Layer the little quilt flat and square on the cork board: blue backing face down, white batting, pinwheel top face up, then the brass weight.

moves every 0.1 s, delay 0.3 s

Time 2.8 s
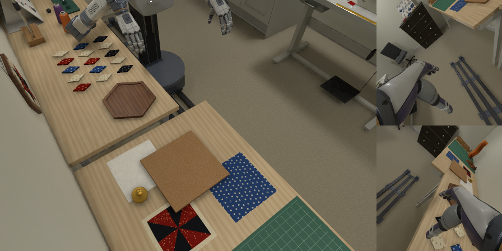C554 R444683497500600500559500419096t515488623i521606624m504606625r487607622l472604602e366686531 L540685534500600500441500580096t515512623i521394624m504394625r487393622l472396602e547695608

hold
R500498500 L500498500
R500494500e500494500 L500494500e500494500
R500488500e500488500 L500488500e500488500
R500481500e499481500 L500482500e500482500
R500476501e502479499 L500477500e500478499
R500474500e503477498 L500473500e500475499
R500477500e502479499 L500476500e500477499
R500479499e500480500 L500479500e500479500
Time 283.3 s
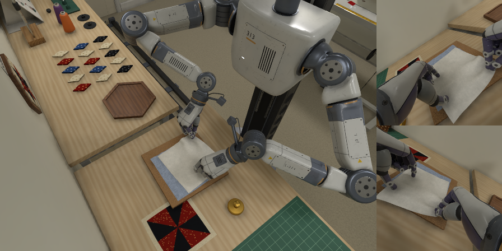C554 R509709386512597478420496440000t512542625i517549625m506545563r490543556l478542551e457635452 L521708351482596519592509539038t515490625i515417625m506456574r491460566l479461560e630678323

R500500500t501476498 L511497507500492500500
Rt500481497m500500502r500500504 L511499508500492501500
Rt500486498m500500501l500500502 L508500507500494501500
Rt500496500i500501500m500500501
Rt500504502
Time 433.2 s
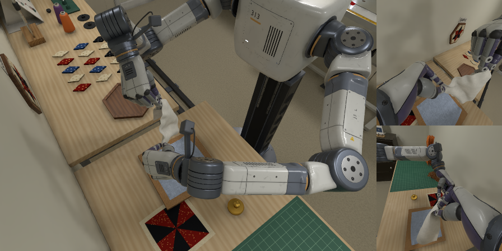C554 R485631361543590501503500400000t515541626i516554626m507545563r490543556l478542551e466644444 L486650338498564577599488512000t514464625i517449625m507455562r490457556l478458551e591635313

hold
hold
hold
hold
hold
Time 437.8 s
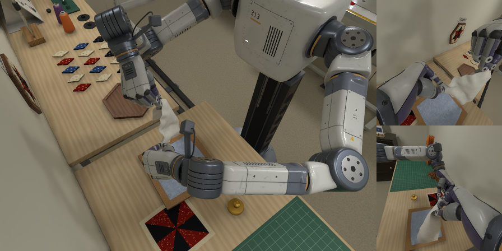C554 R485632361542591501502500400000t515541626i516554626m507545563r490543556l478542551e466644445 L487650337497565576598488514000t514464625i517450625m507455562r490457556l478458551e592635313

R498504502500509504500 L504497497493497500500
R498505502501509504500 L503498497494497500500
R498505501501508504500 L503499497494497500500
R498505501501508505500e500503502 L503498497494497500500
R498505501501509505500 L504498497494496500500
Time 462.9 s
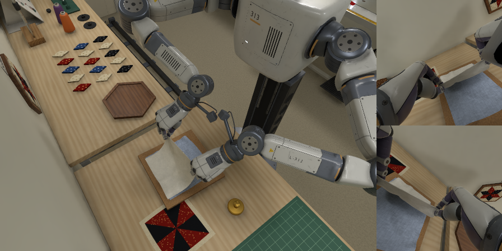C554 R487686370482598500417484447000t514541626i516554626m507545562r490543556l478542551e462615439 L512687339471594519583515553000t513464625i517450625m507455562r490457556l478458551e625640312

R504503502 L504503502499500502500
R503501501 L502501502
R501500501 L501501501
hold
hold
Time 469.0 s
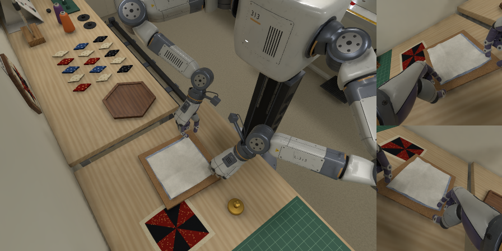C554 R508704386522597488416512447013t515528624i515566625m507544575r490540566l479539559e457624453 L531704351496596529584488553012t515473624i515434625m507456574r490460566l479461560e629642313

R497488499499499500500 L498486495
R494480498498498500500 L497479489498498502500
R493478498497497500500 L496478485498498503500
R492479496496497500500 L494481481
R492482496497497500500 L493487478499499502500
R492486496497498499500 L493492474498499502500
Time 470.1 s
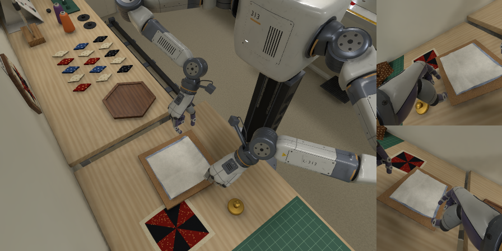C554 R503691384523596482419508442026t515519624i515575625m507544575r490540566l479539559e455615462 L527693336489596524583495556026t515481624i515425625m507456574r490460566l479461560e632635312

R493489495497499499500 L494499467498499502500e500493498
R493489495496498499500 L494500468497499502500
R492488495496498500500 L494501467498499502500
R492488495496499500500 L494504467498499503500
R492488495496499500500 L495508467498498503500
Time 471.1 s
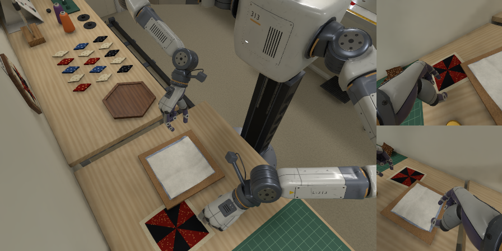C554 R496680379526592471422502437026t515519624i515575625m507544575r490540566l479539559e454609471 L521695304482597518580504559026t515481624i515425625m507456574r490460566l479461560e631633311

R488487491496497498500 L496522487
R490489491497496498500 L497523492
R492491493498497497500 L498520496
R493494495498497498500 L499515497
Re500496503
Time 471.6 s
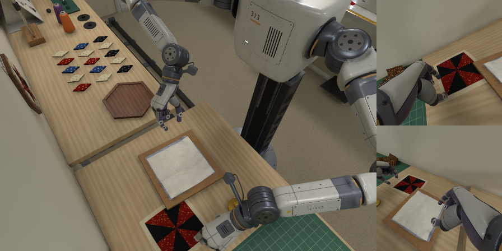C554 R490673375530589466425500434026t515519624i515575625m507544575r490540566l479539559e454607476 L518704294478596515579508561026t515481624i515425625m507456574r490460566l479461560e627638312

R499498499 L500503501
hold
hold
hold
hold
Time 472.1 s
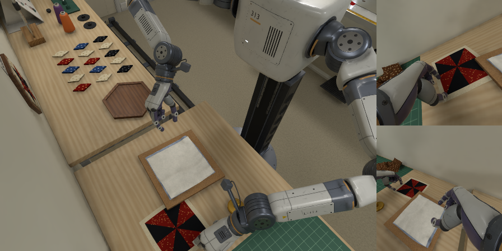C554 R488671373533588465427500431026t515519624i515575625m507544575r490540566l479539559e454605477 L518709293478596515579508561026t515481624i515425625m507456574r490460566l479461560e626639312

hold
L500499499
hold
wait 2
L501503500
L502506500
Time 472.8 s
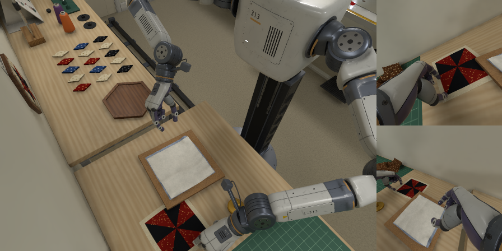C554 R488671373533588465427500431026t515519624i515575625m507544575r490540566l479539559e454605477 L518709293478596515579508561026t515481624i515425625m507456574r490460566l479461560e626639312

L502508500
L501506499
L500504499
hold
L499501500
L498500499
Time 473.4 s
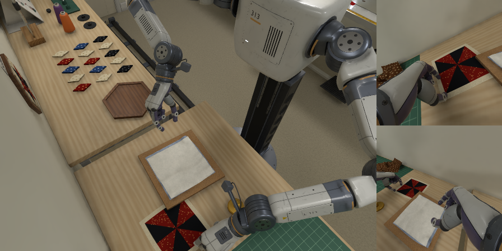C554 R488671373533588465427500431026t515519624i515575625m507544575r490540566l479539559e454605477 L519712293478596515579508561026t515481624i515425625m507456574r490460566l479461560e626640312

L496500497
L495500496
L495500496
L495500496
L495500496
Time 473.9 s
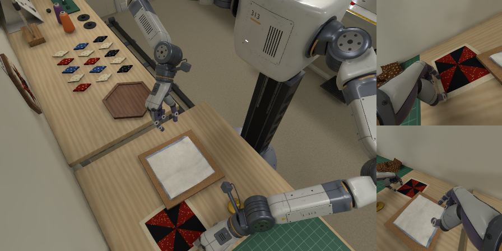C554 R488671373533588465427500431026t515519624i515575625m507544575r490540566l479539559e454605477 L518712292478597515579508561026t515482624i515425625m507456574r490460566l479461560e624640312

L495501496
L495500497
L496500497
hold
hold
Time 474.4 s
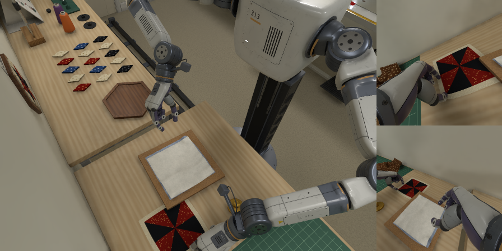C554 R488671373533588465427500431026t515519624i515575625m507544575r490540566l479539559e454605477 L515712290478596515579508561026t515482624i515425625m507456574r490460566l479461560e622641312

hold
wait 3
L499501500501500498500e495495498
L499502500503500496500
hold
L500501499
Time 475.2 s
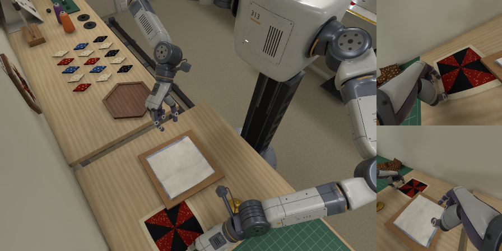C554 R488671373533588465427500431026t515519624i515575625m507544575r490540566l479539559e454605477 L514712290478597515579508561026t515482624i515425625m507456574r490460566l479461560e621640312

hold
hold
hold
hold
L500501500t500500501
hold
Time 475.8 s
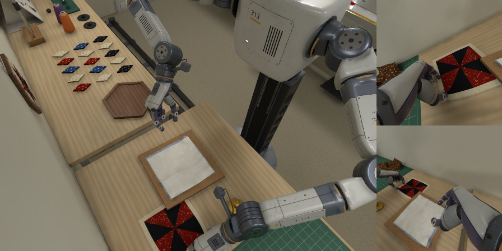C554 R488671373533588465427500431026t515519624i515575625m507544575r490540566l479539559e454605477 L514712290482597517579504561025t515481625i515425625m507456574r490460566l479461560e619639311

hold
Lt499500500
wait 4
Lt500494499i500504500
hold
Lt500494500i500504500
Li500504500
Lt499497500
Lt499495500i499504500
Lt500495500i500504500
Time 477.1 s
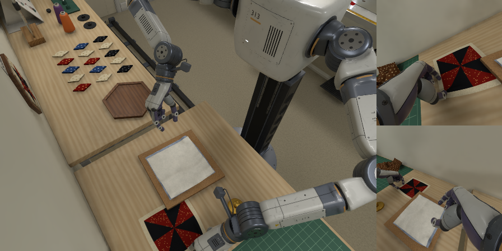C554 R488671373533588465427500431026t515519624i515575625m507544575r490540566l479539559e454605477 L514712290482597517579504561018t516476625i515430625m507456574r490460566l479461560e619639311

Lt500495500i500504500
Lt499494500i500504500
Li500504500
Lt499494499i500504500
Lt500494499i501505500
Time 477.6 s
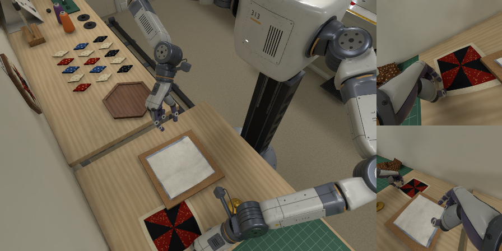C554 R488671373533588465427500431026t515519624i515575625m507544575r490540566l479539559e454605477 L514712290482597517579504561009t516470625i515437625m507456574r490460566l479461560e619639311

Lt500495500i501505500
Lt500496500i501505500
Lt499496500i500505500
Lt499495500i500505500
Lt499495500i500505500
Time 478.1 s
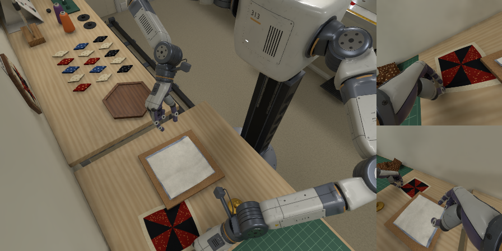C554 R488671373533588465427500431026t515519624i515575625m507544575r490540566l479539559e454605477 L514712290482597517579504561000t516464625i516443625m507456574r490460566l479461560e619639311

Lt500495500i501505499
Lt500493500i501506499
hold
Lt500495498i500503499
Lt501487496i502511496m500500498r500500499l500500499
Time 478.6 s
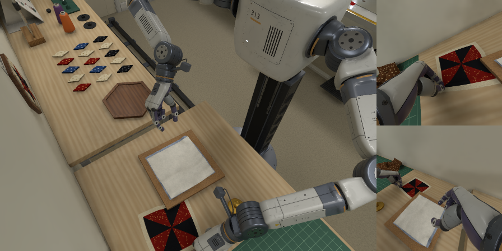C554 R488671373533588465427500431026t515519624i515575625m507544575r490540566l479539559e454605477 L514712290482597517579504561000t515459626i517449626m507456574r490460566l479461560e619639311

Lt501481494i503516494m500500497r500500497l501500497
Lt501479493i503517493m500500497
Li503517493m500500497r500500497l501499497
Lt502479493m500500497r500500497l501500497
Lm500500497l500500498
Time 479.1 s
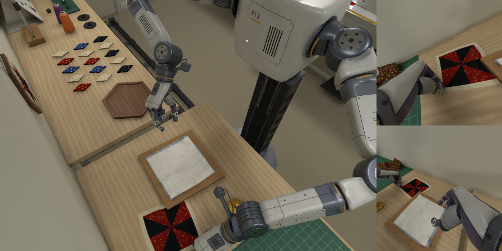C554 R488671373533588465427500431026t515519624i515575625m507544575r490540566l479539559e454605477 L514712290482597517579504561000t515458626i517451625m507456571r490460563l479461557e619639311

Lm500500497r500499497l500500498
Lm500500497l500500498
Lm500500497r500499497l500499498
Lm500500497l500499498
Lm500500497r500499498
Lm500499498l500499499
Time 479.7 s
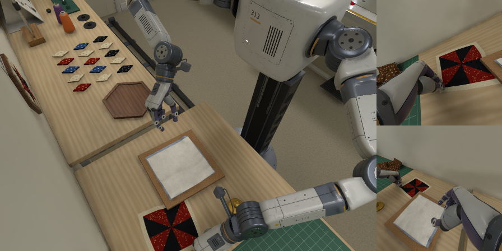C554 R488671373533588465427500431026t515519624i515575625m507544575r490540566l479539559e454605477 L514712290482597517579504561000t515458626i518451625m507456566r490459558l479460553e619639311

Lr500499499
Lr500499499l500499499
Lr500499499
hold
hold
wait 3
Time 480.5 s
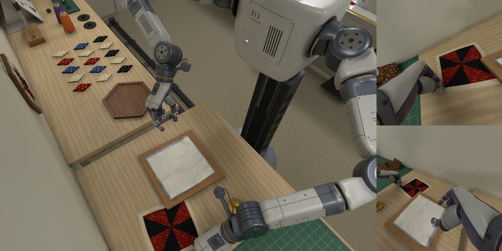C554 R488671373533588465427500431026t515519624i515575625m507544575r490540566l479539559e454605477 L514712290482597517579504561000t515458626i518451625m507455563r490457556l478458551e619639311

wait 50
L499501501500508500500t502480493i502516493
L499501502500514501500t501493497i500503498m500501503r500501502l500501501
L499501501499512501500t501515500i498482502m500502507r500502506l501502505
Lt501529499i498471500m500501507r500503507l501503506
L499501500500502500500t501529499i498473500m500500506r500501507l501501507
Lt500527498m500500502
Lt499520497m500500504r500500502
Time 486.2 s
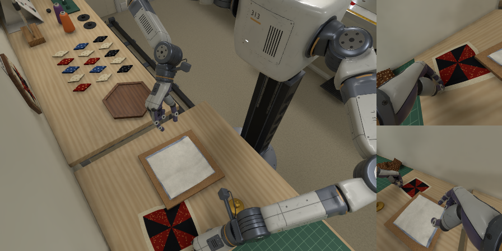C554 R488671373533588465427500431026t515519624i515575625m507544575r490540566l479539559e454605477 L514712290484597519587505550007t516468625i516434627m507457569r490460561l479461555e618638311

Lt499514498r500500501
Lr500500501
Lt499501500
Lt499498500
Lt499496500
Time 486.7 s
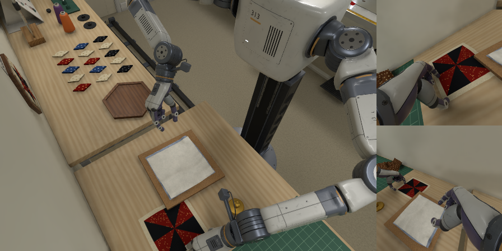C554 R488671373533588465427500431026t515519624i515575625m507544575r490540566l479539559e454605477 L514713290484597519587505549044t516497622i515419626m507457575r490460566l479461559e618638311

Lt500495501
Lt501495501
Lt501494501
Lt500494501
Lt499494500
Lt498494500
hold
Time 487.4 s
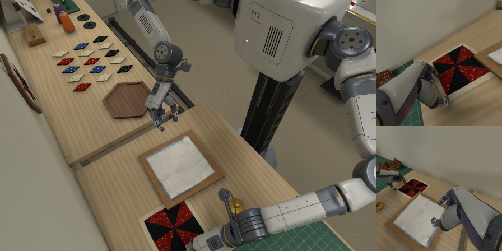C554 R488671373533588465427500431026t515519624i515575625m507544575r490540566l479539559e454605477 L514712290484597519587505549038t516491624i515419626m507457575r490460566l479461559e618638311

Lt499496500
hold
hold
Lt499498500
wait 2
L499500500t499499501
L499499500
L498499499501500499500t499500500
L496499497
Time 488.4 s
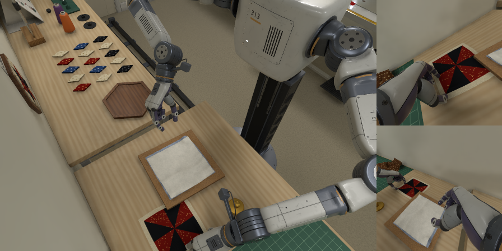C554 R488671373533588465427500431026t515519624i515575625m507544575r490540566l479539559e454605477 L514712290484597519587505549033t515486624i515419626m507457575r490460566l479461559e618638311

L496500497t500502500
L498503498t501502500
L500504499
L500503500
Lt500501500
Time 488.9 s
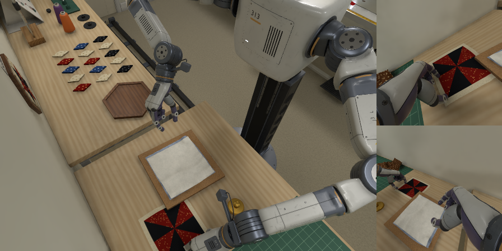C554 R488671373533588465427500431026t515519624i515575625m507544575r490540566l479539559e454605477 L513712290485597520587503549033t514486624i515419626m507457575r490460566l479461559e616638311

hold
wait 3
Lt500495501i500505500
Lt500495500
Li500505500
Lt500495500i500506500
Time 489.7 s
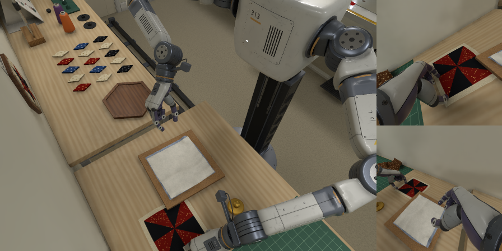C554 R488671373533588465427500431026t515519624i515575625m507544575r490540566l479539559e454605477 L513712289485597520587503549033t515487625i515422626m507457575r490460566l479461559e616638311

Li500506500
Lt500495500i500506500
L500503500500500500500t500494500i500506500
Li500506500
Lt500494500i500506500
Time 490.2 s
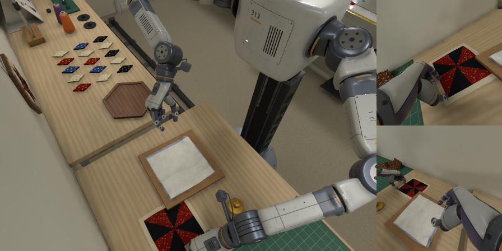C554 R488671373533588465427500431026t515519624i515575625m507544575r490540566l479539559e454605477 L513712289485597520587503549026t515484625i515431626m507457575r490460566l479461559e616638311

Lt500494500i501506500
Lt500493500i501507500
Lt500492500i501507500
Lt499492499i500507499
Lt499491499i500507499
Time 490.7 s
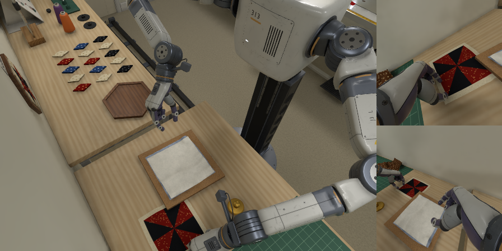C554 R488671373533588465427500431026t515519624i515575625m507544575r490540566l479539559e454605477 L513712289486597521587503549016t516480625i516441626m507457575r490460566l479461559e616638311

Lt499492499
Li500504500
Lt499494500i500504500
Lt500494500i501504499
Lt499494500i500503499
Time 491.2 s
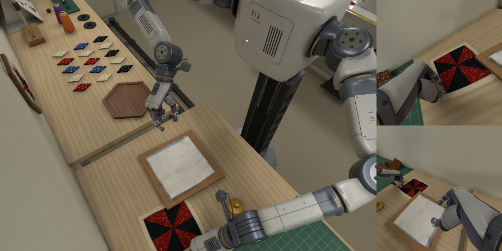C554 R488671373533588465427500431026t515519624i515575625m507544575r490540566l479539559e454605477 L513712289485597521587503549004t516472625i517448625m507457575r490460566l479461559e616638311

L500503500t499493500
Lt499493500i500501500
Lt499492499
Lt499491499
Lt499491499
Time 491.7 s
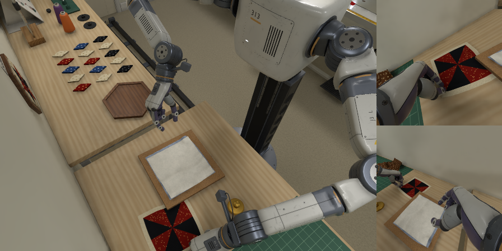C554 R488671373533588465427500431026t515519624i515575625m507544575r490540566l479539559e454605477 L513712290485597520587503549000t516465626i517451625m507457575r490460566l479461559e616638311

Lt499490499
Lt500491498
Lt500489496i501508497m500500499r500500499
Lt501483494i503515494m500500497r500500497l500500497
Lt501480493i503517493
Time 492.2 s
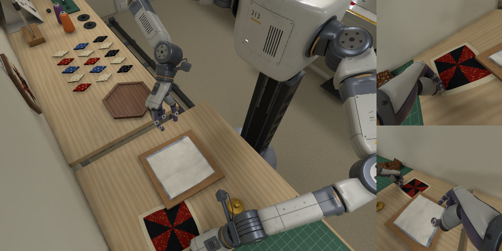C554 R488671373533588465427500431026t515519624i515575625m507544575r490540566l479539559e454605477 L513712290485597520587503549000t515461626i517450625m507457575r490460566l479461559e616638311

Lm500500497r500500497
Lm500500497r500500497l501499498
Lm500500497r500500497l501499498
Lm500500497r500500497l500500498
Lm500500497r500500497l500500498
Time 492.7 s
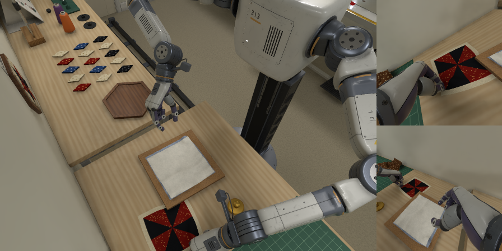C554 R488671373533588465427500431026t515519624i514575625m507544575r490540566l479539559e454605477 L513712290485597520587503549000t515461626i518452625m507456570r490460561l479460556e616638311

Lm500500497l500500498
Lm500500497r500499498l500499498
Lm500500497
Lm500499498l500499499
Lm500499498r499499499l500499499
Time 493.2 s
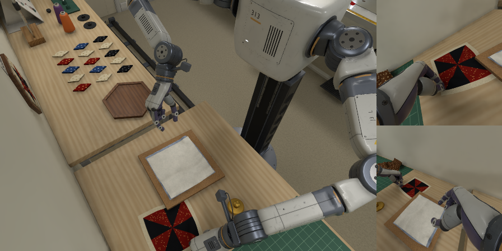C554 R488671373533588465427500431026t515519624i515575625m507544575r490540566l479539559e454605477 L513712290485597520587503549000t515461626i518452625m507456565r490460558l479460553e616638311

hold
Lr500499499
Lr500498499
hold
L500500500
L500496500
L500491499500500499500
L499487499t502484495i502511495
L498490499501501499500t502483495i502513495
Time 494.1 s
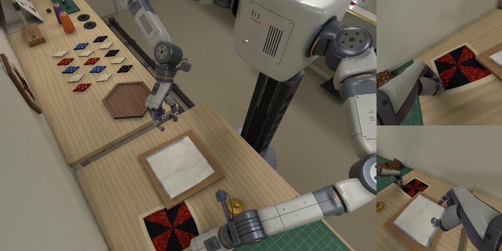C554 R488671373533588465427500431026t515519624i515575625m507544575r490540566l479539559e454605477 L513712290485597520587503549000t514461626i518452625m507455563r490457556l478458551e616638311

L497494499501503499500t502481494i501514494
L497498499t502479493i500515493
L498499499i503515493
Lt502496498i500497501m500501504r500501504l501501503
Li499498501m500501507r500502506l501502505
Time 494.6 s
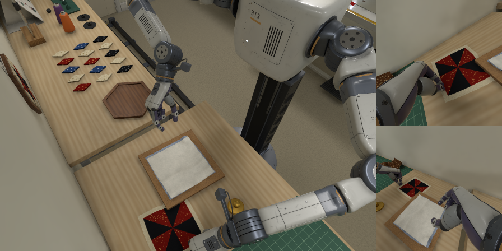C554 R488671373533588465427500431026t515519624i515575625m507544575r490540566l479539559e454605477 L512708289487597522588501547000t513461626i517452624m507455563r490457556l478458551e615636310

Lt502490497i501507498m500501507r500502506l500502505
Lt502485495i502512495m500500502r500500502l500500501
Lt502487496i501509497m500499499r500500499
L497501498500502499500t502494497i500501499m500500499r500500499
L494501496500503499500t502509500i498483503m500500503r500500502l500500502
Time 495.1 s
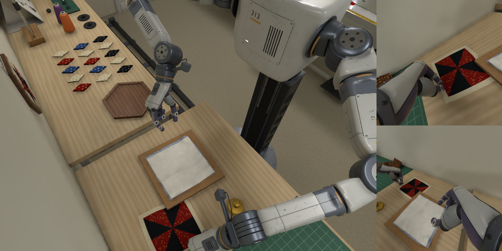C554 R488671373533588465427500431026t515519624i515575625m507544575r490540566l479539559e454605477 L512708289487597522588501547000t514460625i517450625m507457570r490459562l479460556e615636310

L491500495500504499500t502520500i498476501m499500505r500500502
L492501496501503499500t501520500i498476500m499500505r500500502
L494501497t500513499i499485498m500500503r500500502l500500502
L497501498500501500500i499494499r500500502
Lr500501502l500501502
